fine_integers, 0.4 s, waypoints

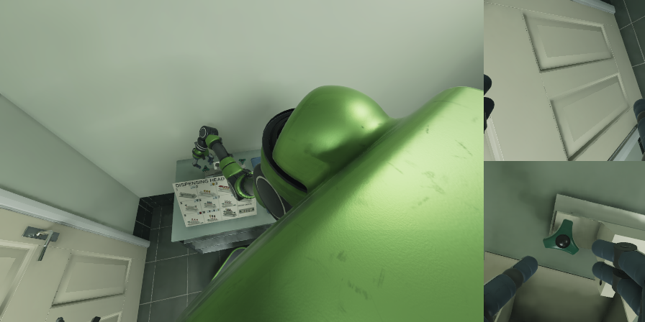R 597 -352 170, 0 0 -100, -33 -94 0, 50, tips 0 -34 146, 12 33 146, -12 33 147. L 427 422 184, 68 18 -71, -68 -18 -71, 126, tips 0 75 145, 12 -74 147, -12 -74 147. Base. Head -52 55. Camera 78 -57 992, 35 -45 -82, -79 -61 0
59699,-35177,17047,30948,-5306,3,5010,0,-3378,14567,1152,3338,14645,-1151,3346,14654,42732,42176,18401,-19417,14886,-6181,12610,0,7518,14543,1151,-7406,14654,-1151,-7406,14654,0,0,0,-9087,9588

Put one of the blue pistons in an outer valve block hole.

55386,-40606,19023,29431,-10970,10,5549,0,-3678,14567,1152,3638,14645,-1151,3646,14654,42700,42162,18428,-19411,14885,-6179,12610,0,7519,14542,1152,-7410,14652,-1151,-7410,14652,-1,3,2,-9073,9591
